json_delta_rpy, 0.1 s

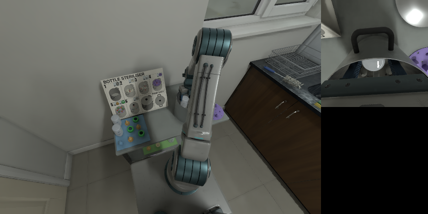R 506 -233 111, 0 0 -100, 1 -100 0, 63. Base. Head -18 52. Camera -5 127 781, 58 -19 -79, -31 -95 0

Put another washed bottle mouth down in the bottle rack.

{"arm": {"position": {"x": -0.6, "y": -0.9, "z": 20.2}}}
